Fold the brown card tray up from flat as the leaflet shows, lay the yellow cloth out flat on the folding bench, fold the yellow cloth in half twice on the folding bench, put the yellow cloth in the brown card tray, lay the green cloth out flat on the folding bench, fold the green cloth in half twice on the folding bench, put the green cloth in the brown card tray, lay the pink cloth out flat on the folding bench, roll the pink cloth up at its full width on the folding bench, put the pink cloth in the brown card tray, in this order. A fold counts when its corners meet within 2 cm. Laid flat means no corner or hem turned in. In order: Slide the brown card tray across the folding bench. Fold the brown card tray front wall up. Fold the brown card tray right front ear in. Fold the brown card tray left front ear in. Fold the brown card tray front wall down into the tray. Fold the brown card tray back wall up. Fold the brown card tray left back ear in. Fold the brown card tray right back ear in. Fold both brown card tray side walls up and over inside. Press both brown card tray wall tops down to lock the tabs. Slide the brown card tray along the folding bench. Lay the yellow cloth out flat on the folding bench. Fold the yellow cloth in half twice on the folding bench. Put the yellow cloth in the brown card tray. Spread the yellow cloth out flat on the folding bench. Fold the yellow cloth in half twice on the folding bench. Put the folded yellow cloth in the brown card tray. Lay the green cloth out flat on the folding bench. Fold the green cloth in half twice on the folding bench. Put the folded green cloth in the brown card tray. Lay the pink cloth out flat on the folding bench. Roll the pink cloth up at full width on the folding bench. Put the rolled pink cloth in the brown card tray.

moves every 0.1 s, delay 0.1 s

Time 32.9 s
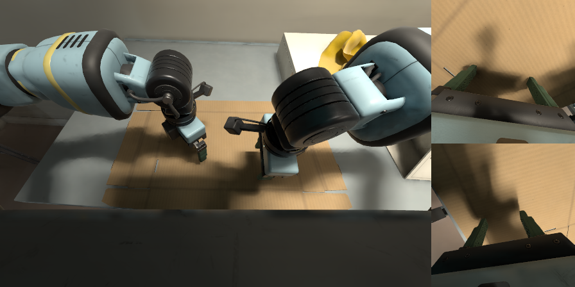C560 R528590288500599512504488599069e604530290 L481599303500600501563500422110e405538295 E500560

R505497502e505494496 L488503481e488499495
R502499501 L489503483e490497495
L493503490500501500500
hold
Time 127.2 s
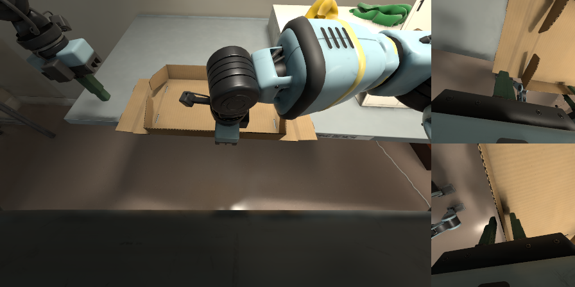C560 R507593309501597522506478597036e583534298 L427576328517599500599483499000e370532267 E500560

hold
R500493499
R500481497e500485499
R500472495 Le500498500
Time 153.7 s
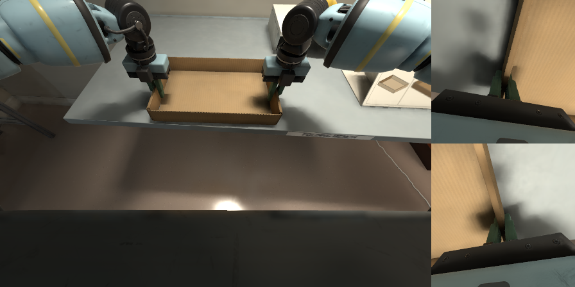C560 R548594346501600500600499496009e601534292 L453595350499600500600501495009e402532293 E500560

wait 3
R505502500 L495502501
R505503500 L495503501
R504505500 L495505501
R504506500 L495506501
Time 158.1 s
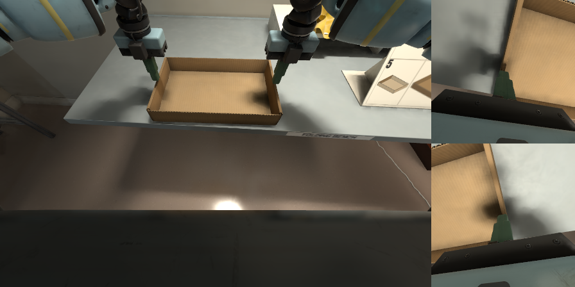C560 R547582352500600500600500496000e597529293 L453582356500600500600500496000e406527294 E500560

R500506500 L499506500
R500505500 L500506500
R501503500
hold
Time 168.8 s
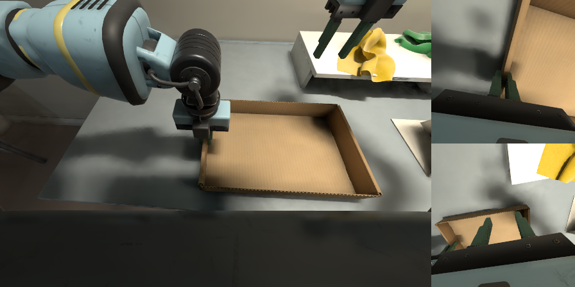C560 R569556341500600500600500499050e613517281 L496591303500600500600500495009e417526298 E500560

Re500496499 L539500512e538502505
L539502510500501500500e539502503
L538501510e538501501
L532502509e532504500
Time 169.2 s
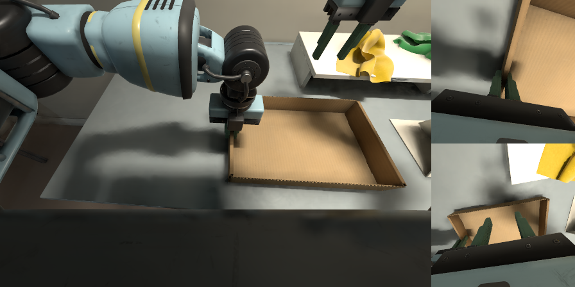C560 R568557342500600500600500499050e613519281 L513592309500600500600500494009e435529301 E500560

L523501507
L512501504
L504501502
hold
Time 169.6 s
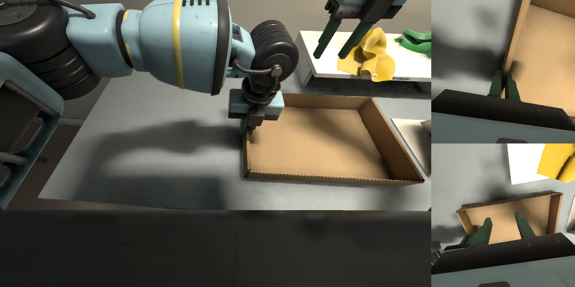C560 R568556342500600500600500499050e613518281 L522591311500600500600500494009e445529300 E500560

hold
L500501500500501500526
hold
L499501500
hold
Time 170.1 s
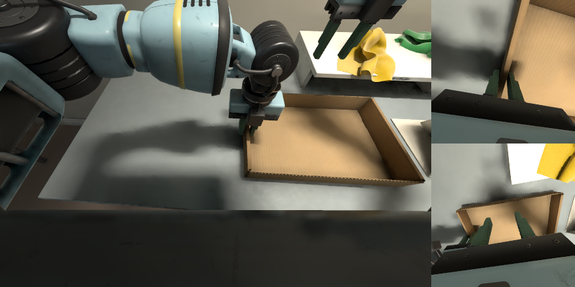C560 R568556342500600500600500499050e613518281 L522592311500600499600500493026e446529300 E500560

L500498500
L500488500
L500478500
L500474501
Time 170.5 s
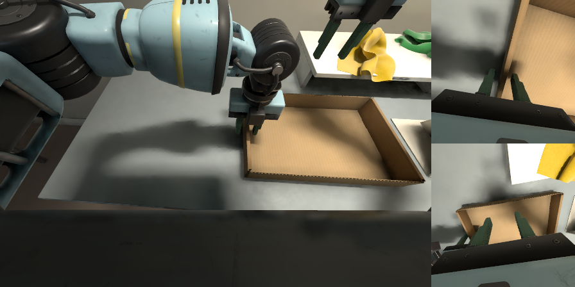C560 R568556342500600500600500499050e613518281 L522590311500600499600500493035e446528300 E500560

L497475500500499500505
L481479500
L463484500500499500500
L454486499
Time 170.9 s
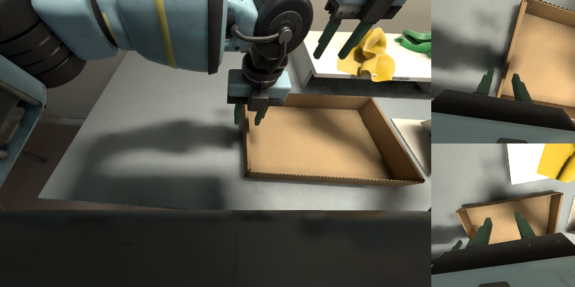C560 R568556342500600500600500499050e613518281 L518579311500600500600500494040e441523299 E500560

L454487498500499500500e455492495
L456487499500498500500e457491492
L455486499500498500505e457492489
L453486498e457495487
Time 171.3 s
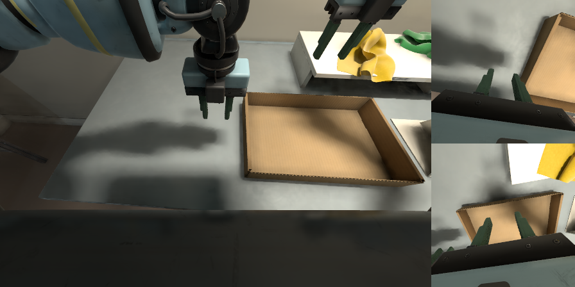C560 R568556342500600500600500499050e613518281 L498573311501600501600499496040e422519297 E500560

L452485498499499501500e458496485
L453485498e460496483
L454486499500499501505e461498481
L455486500500499500500e463499479
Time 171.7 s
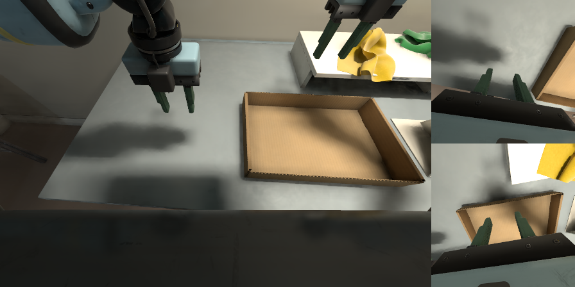C560 R569556342500600500600500499050e613518281 L477567310500600500600500498045e402517291 E500560

L458488500499498500500e467500479
L474493500
L492498500500500501500
hold
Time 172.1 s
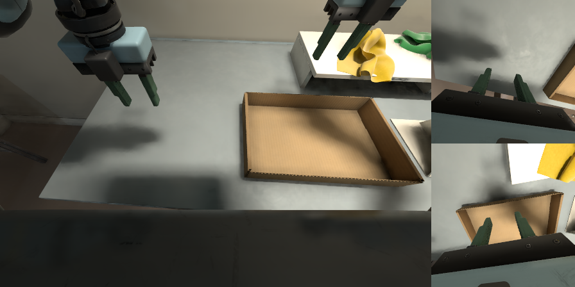C560 R569556342500600500600500499050e613518281 L461562310501600500600499500050e389518282 E500560

L501500500
hold
hold
R500501500 L500501500
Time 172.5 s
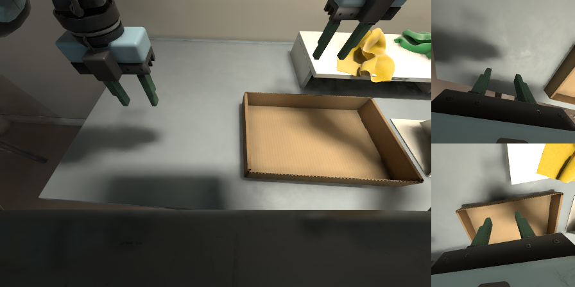C560 R569556342500600500600500499050e613518281 L460562310500600500600500499050e389517282 E500560

Re500496499 Le499497500
Re501494499 Le499494499
Re501493499 Le499493499
R500502500e501493499 Le499493499
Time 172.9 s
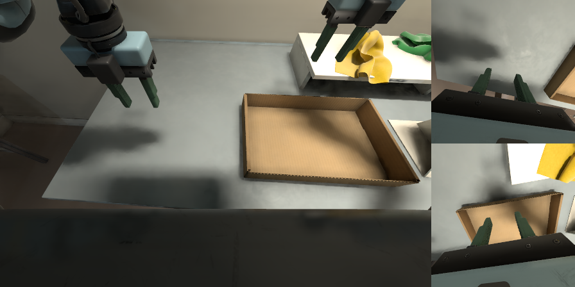C560 R568559342500600500600500499050e613519281 L461564310500600500600500499050e389518283 E500560

Re501491499 L500501500e499491499
Re501490498 Le499490499
Re501489498 Le500489499
Re501489498 Le500489499
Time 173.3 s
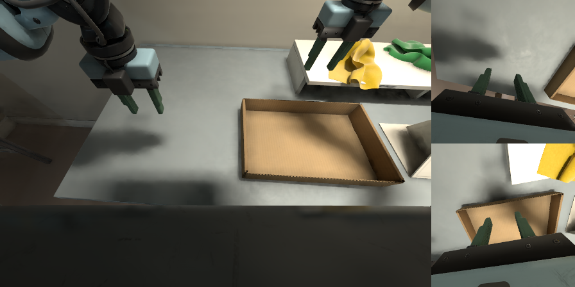C560 R568566344500600500600500499050e614522283 L461571312500600500600500499050e389522284 E500560

R500501500e500487498 Le500488499
Re500487498 L500501500e501488499
Re499487498 Le500487499
Re499487498 Le501487498
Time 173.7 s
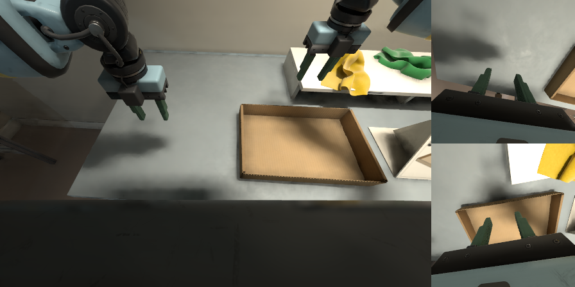C560 R568576347500600500600500499050e614526285 L460581315500600500600500499050e389526287 E500560

R500500500e498489499 Le501489498
Re498487498 Le502488498
Re497485498 Le502485497
Re496486498 Le503486497
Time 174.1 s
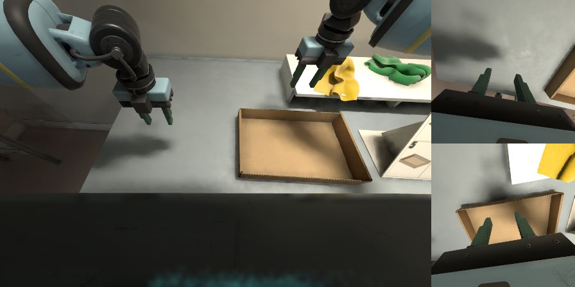C560 R568585351500600500600500499050e613530288 L460591318500600500600500499050e389530289 E500560

R500500500e496488498 Le503488497
R500499500e497490498 L500499500e502490497
Re498493499 Le502492498
R500498500e498494499 Le501493498
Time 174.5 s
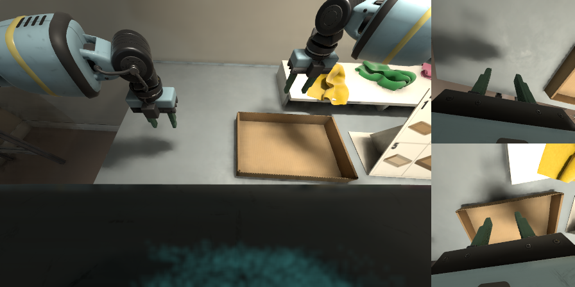C560 R568595355500600500600500499050e611534291 L460600323500600500600500499050e391534293 E500560

R500498500e498495499 L500498500
hold
hold
L500500500
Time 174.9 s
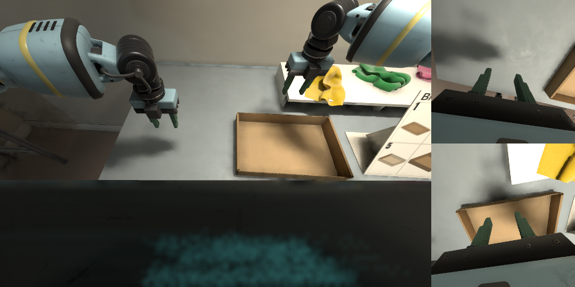C560 R569597357500600500600500499050e611535293 L461603325500600500600500499050e391534294 E500560

hold
hold
hold
E490493
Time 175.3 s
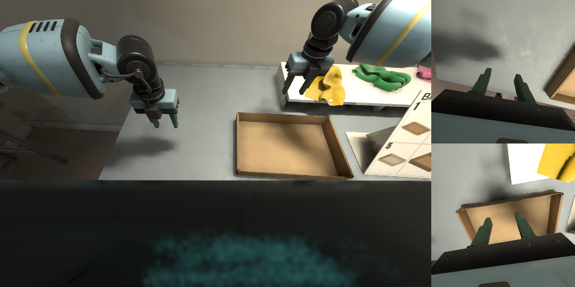C560 R568597357500600500600500499050e611535293 L461603325500600500600500499050e391534294 E500560

E467478
E443462
E433455
E446464
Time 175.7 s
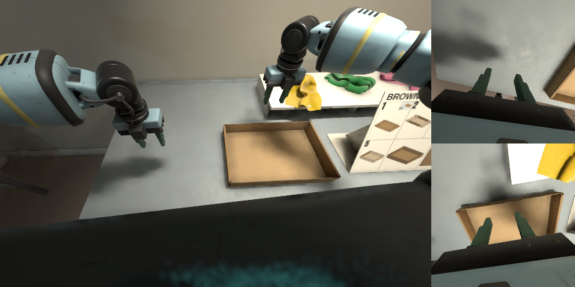C554 R549599364500600500599500515050e600537307 L447604316500600500599500515050e383536275 E491554

hold
hold
hold
hold
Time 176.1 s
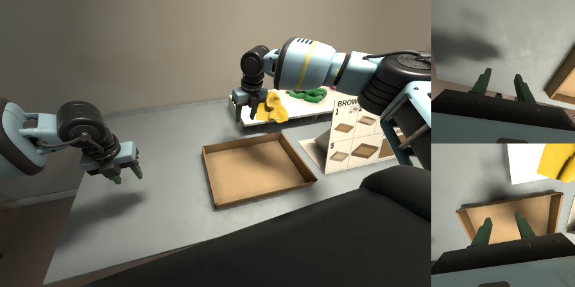C549 R529601369500600500596500529050e588538320 L435606306500600500596500529050e378538256 E483549

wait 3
B505500500
B517500500
B528500500
B529500500
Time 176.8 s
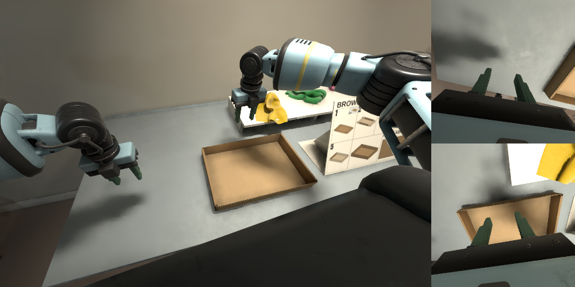C548 R529600369499600501596500529050e588538322 L435606307500600500596500529050e378538258 E483549

B519500500
hold
hold
hold
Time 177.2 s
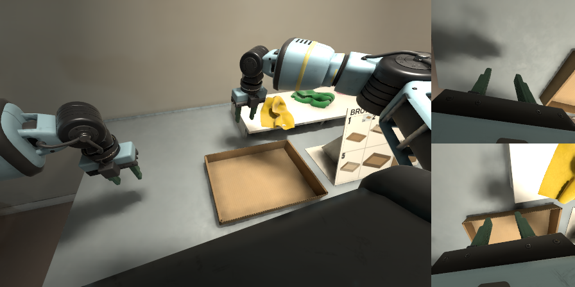C549 R529601368500600499596500529050e589538319 L435607306500600499596500529050e379538255 E483549

hold
hold
hold
hold
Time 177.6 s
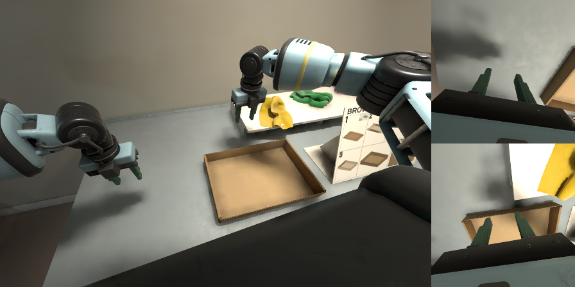C549 R529601369500600500596500529050e588538320 L435606306500600500596500529050e378538256 E483549

hold
hold
R502501502500499500503
R511504507500496500500
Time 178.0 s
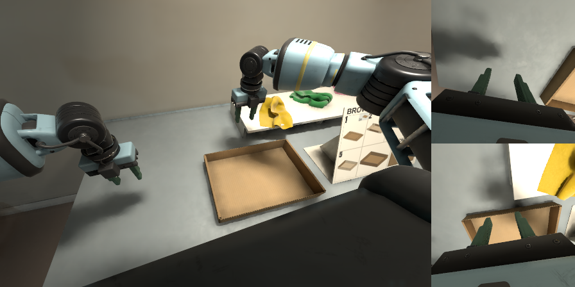C549 R529601369500600500596500529050e588538320 L435606306500600500596500529050e378538256 E483549

R521508513500493500495
R526510516500492500500
R527509517500491500500
R526508517500491500500
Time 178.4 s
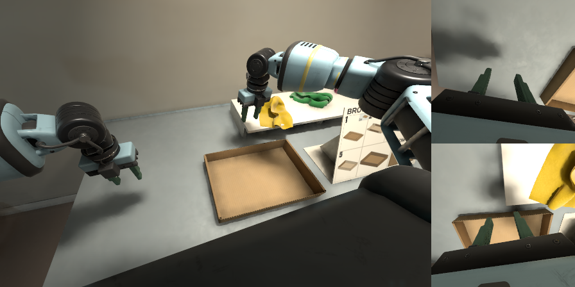C549 R537604374500600500593500538045e591541319 L435606306500600500596500529050e378538256 E483549

R525508517500491500497
R525509516500491500500
R525510516500491500500e501503500
R525510516501491500500e500503500
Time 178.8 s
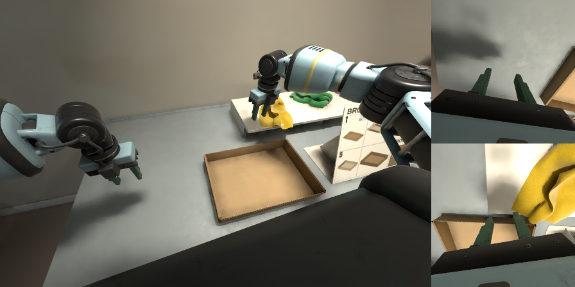C549 R548607381499600499586501550042e592544319 L435606306500600500596500529050e378538256 E483549

R524508515501492500500e499505500
R516505509500495500500e499503500
R505504503500498499503
R500500501
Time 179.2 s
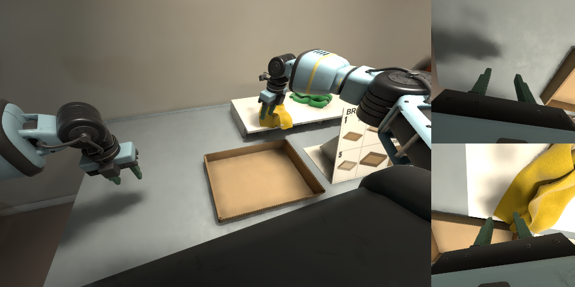C549 R557612387499600499580501560042e592546319 L435607306500600500596500529050e378538256 E483549

R499498500501500500497
R500500499500501500500
hold
hold
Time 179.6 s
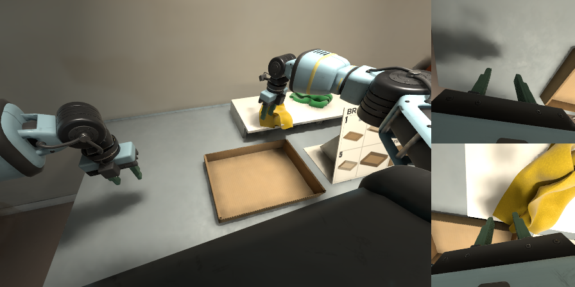C549 R558611387500600500580500560040e592545319 L435606306500600500596500529050e378538256 E483549

R500508499
R501516497500501500500
R502520497
R501518498500501500500
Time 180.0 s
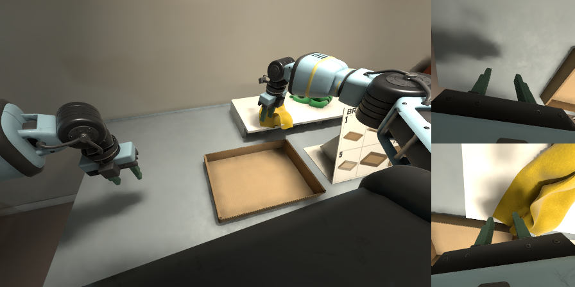C549 R558615387500600500581500559040e592547319 L435606306500600500596500529050e378538256 E483549

R500513499
R500506500
R500504500
R500505500
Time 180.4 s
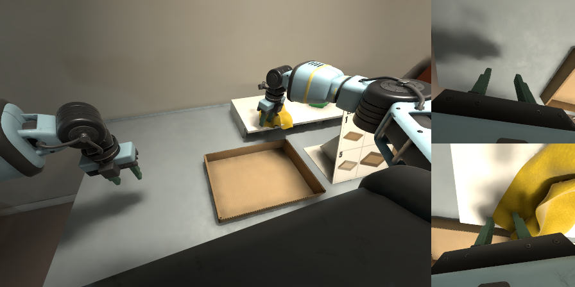C549 R558621386500600500581500558040e592550319 L435606306500600500596500529050e378538256 E483549

hold
hold
hold
hold
R500506500
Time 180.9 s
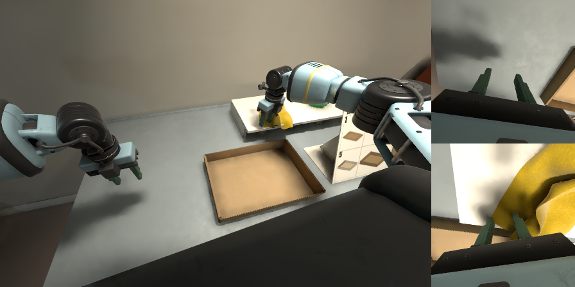C549 R558621386500600500581500558040e592550319 L435606306500600500596500529050e378538256 E483549

R500507500
hold
hold
R500505500
R499502501500500500494
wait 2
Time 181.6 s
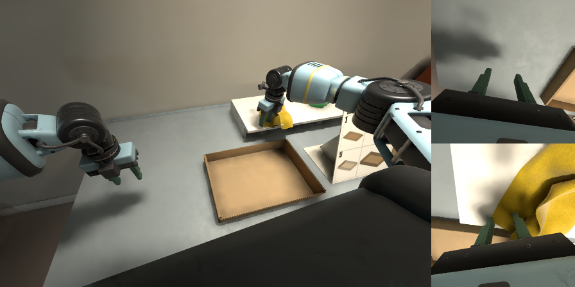C549 R558621386500600500581500558035e592550319 L435606306500600500596500529050e378538256 E483549

hold
R500502499500500500495
hold
hold
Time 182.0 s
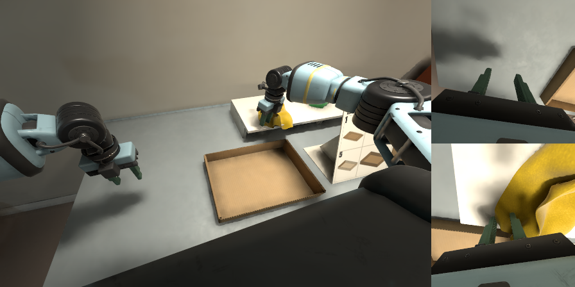C549 R558621386500600500581500558029e592550319 L435606306500600500596500529050e378538256 E483549

hold
R500502500499500500495
hold
hold
hold
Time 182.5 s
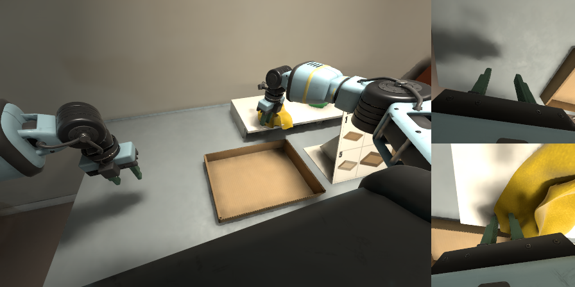C549 R558621386500600500581501558024e592550319 L435606306500600500596500529050e378538256 E483549

R500502500500500500495
hold
hold
hold
R501502500500500500495
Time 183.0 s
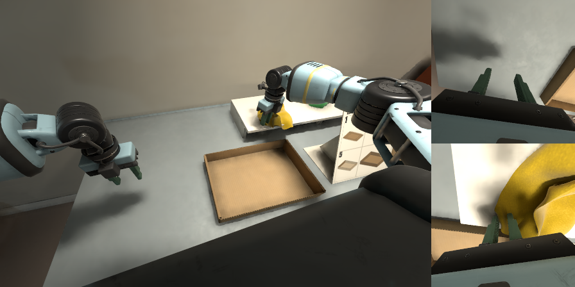C549 R558621386500600500581500558019e592550319 L435606306500600500596500529050e378538256 E483549

hold
hold
hold
R500502500500500500495
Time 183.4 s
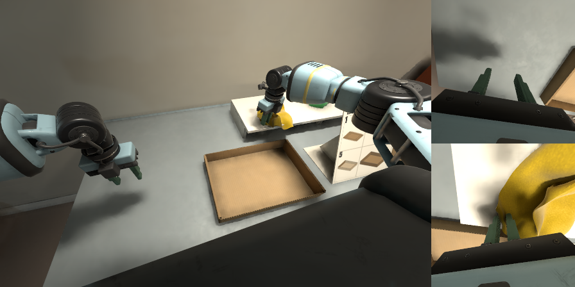C549 R558621386499600500581500558014e592550319 L435606306500600500596500529050e378538256 E483549

hold
hold
hold
R501502499500500500497
hold
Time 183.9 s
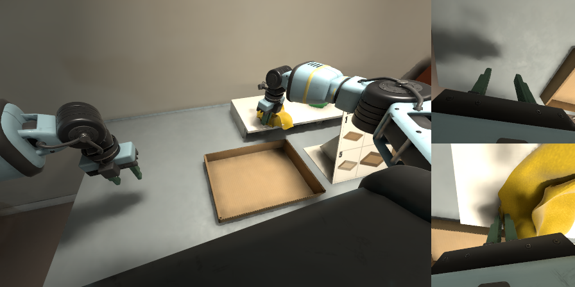C549 R558621386499600500581500558004e592550319 L435606306500600500596500529050e378538256 E483549

R501502500500500500505
R500502500499500500495
hold
hold
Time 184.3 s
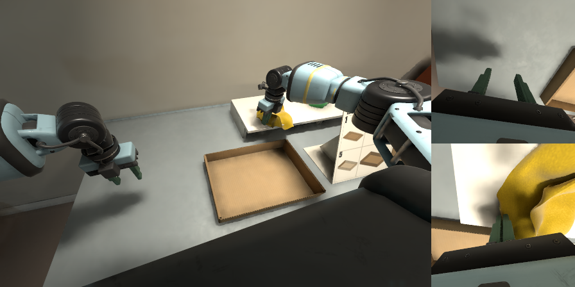C549 R558621386499600500581501558002e592550319 L435606306500600500596500529050e378538256 E483549

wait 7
R500489499
R499476499
R498469498e505483499
R497470497e504483499
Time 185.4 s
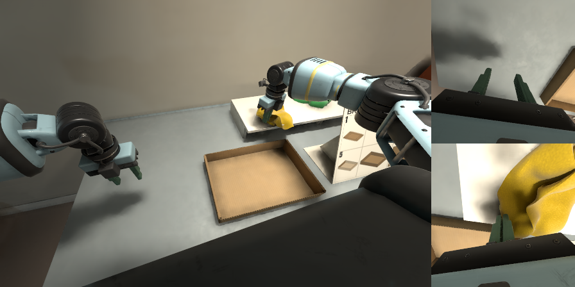C549 R558615386499600500581501558002e593548319 L435606306500600500596500529050e378538256 E483549

R498470498e502485499
R498469499500500500500
R494467498502500500500
R490465496504500501500
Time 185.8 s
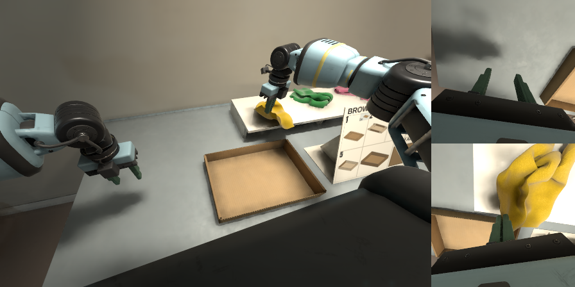C549 R556601385499600500581501558002e594540318 L435606306500600500596500529050e378538256 E483549

R488462495505500502500
R488462496505500502500
R489462496505500501500e503482496
R488461496505500501500e501481496
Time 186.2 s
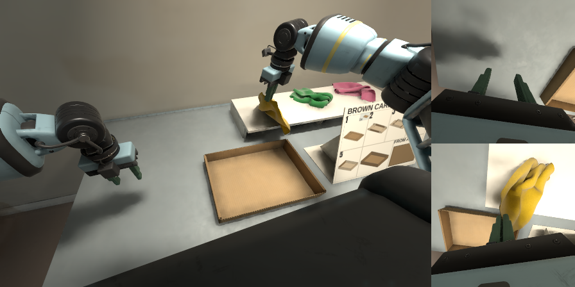C549 R552585383497600507581498558002e597534316 L435606306500600500596500529050e378538256 E483549

R488461496505500502500e501484496
R489462495505499502500e500483496
R490464495505500501500
R488462496505500502500
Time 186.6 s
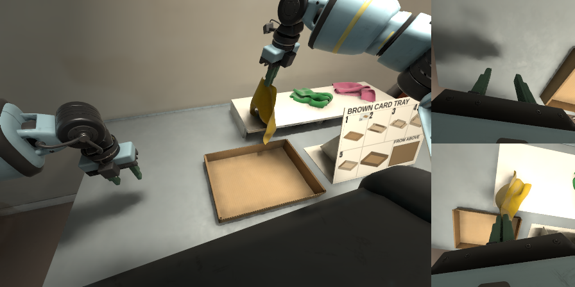C549 R547569381495599515581495558002e598527315 L435607306500600500596500529050e378538256 E483549

R482470493505500501500
R476471490506500502500
R473473488506500502500
R474473488505500502500
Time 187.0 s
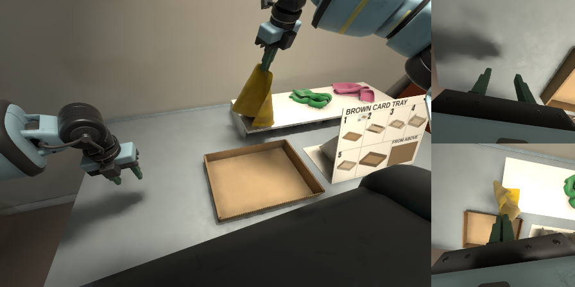C549 R539554379492597524581492557002e596522314 L435607307500600500596500529050e378538256 E483549

R474471487505500501500e489483498
R473472487505500501500e489483497
R473473487506500502500e488485498
R473472487506499502500e488484497
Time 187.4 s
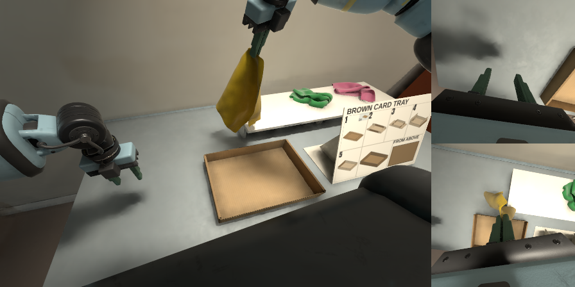C549 R527541373491595531582489557002e591514313 L435607306500600500596500529050e378538256 E483549

R474473488505500502500
R475472489505500502500
R484486494503500501500
hold
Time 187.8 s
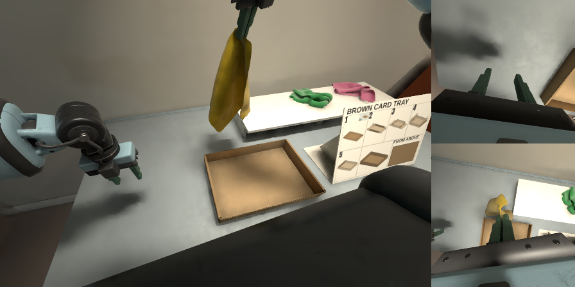C549 R515529367488591539582487556002e585508312 L435606306500600500596500529050e378538256 E483549

R501500501
R501500500
hold
hold
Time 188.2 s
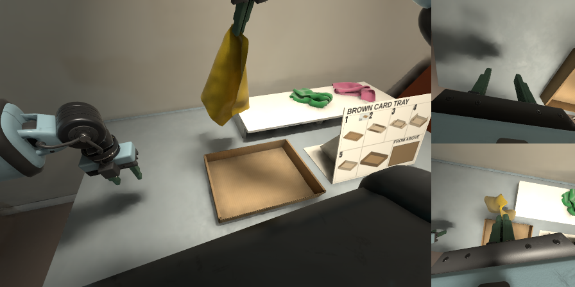C549 R514528367487591540582487556002e584507312 L435606306500600500596500529050e378538256 E483549

hold
hold
hold
hold
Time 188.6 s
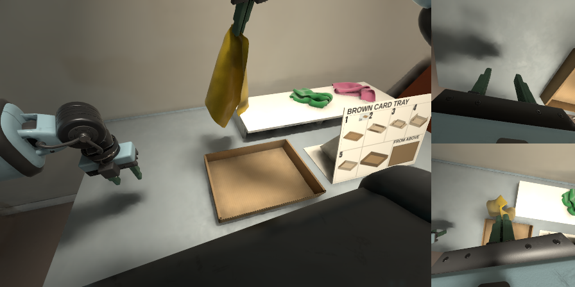C549 R514528367487591540582487556002e584507312 L435606306500600500596500529050e378538256 E483549

hold
hold
hold
hold
